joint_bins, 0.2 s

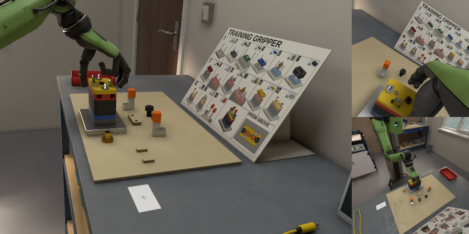R joints 19 6 101 -84 16, 577 -203 123, 1 7 -100, 97 -26 0, 74, tips 15 2 124, 24 91 125, 6 91 125, -10 40 66. Torso joints 817. Base. Camera 248 -919 340, 59 73 -36, 80 -60 9

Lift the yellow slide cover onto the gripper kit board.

127 128 126 131 128 196 128 128 128 128 128 128 128 128 128 128 128 128 128 128 128 128
